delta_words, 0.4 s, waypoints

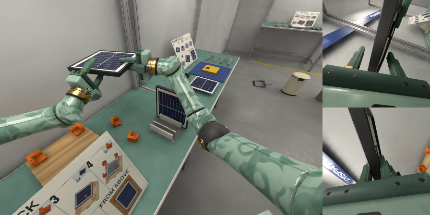R -159 225 536, -96 1 28, 2 100 0, 18. L -249 223 488, 25 -33 91, 13 94 31, 56. Base. Camera 616, 0 66 75, 100 0 0

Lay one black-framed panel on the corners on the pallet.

R up 2 near 1 tipleft 1 close 18 L up 2 tipaway 0 close 40 B500500499
